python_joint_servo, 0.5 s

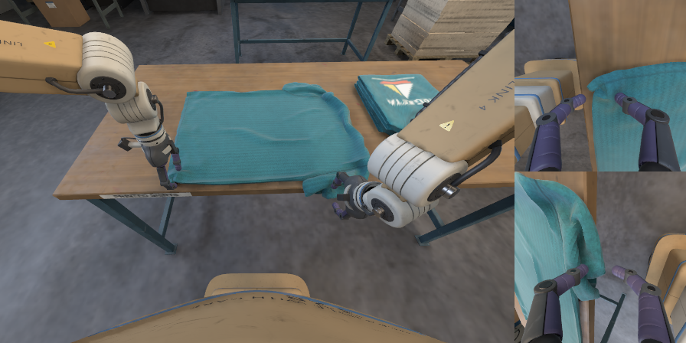R joints 121 6 -144 141 -49 -41 28, 356 -216 14, 50 1 -87, -87 -2 -50, 35, tips 0 -26 146, 0 26 147. L joints 112 25 -122 99 -64 14 -16, 414 231 30, 0 0 -100, 100 2 0, 44, tips 0 30 146, 0 -30 147. Torso joints 421. Base. Head 0 54. Camera 103 0 480, 59 0 -81, 0 -100 0
right.servo_j([2.111, 0.109, -2.522, 2.456, -0.854, -0.712, 0.493])
right.gripper.move(0.035)
right.move_thumb(0.000, -0.026, 0.146)
right.move_index(0.000, 0.026, 0.147)
left.servo_j([1.962, 0.431, -2.128, 1.724, -1.125, 0.248, -0.287])
left.gripper.move(0.044)
left.move_thumb(0.000, 0.030, 0.146)
left.move_index(0.000, -0.030, 0.147)
torso.move(0.421)
base.move(0.000, 0.000, 0.000)
head.move(-0.002, 0.941)

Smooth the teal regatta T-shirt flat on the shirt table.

right.servo_j([2.087, 0.127, -2.514, 2.447, -0.871, -0.724, 0.481])
right.move_thumb(0.000, -0.027, 0.146)
left.servo_j([1.957, 0.429, -2.129, 1.722, -1.122, 0.244, -0.285])
head.move(-0.003, 0.941)
